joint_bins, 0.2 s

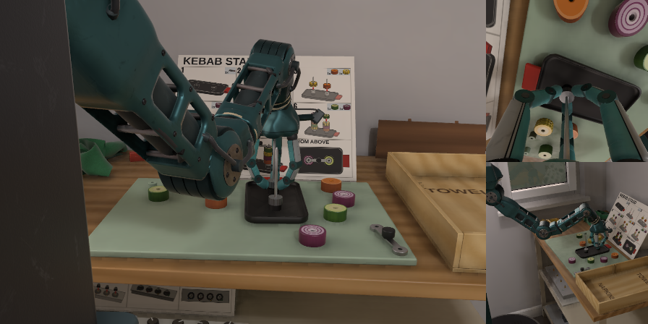R joints 23 42 79 9 -82 168, 609 -203 45, 0 0 -100, -99 14 0, 19, tips 0 -18 152, 15 9 152, -16 9 152. Torso joints 604. Camera -232 -166 331, 96 3 -28, 3 -100 0

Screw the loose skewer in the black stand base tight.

128 128 128 128 128 128 34 128 121 131 138 133 133 118 133 133 128
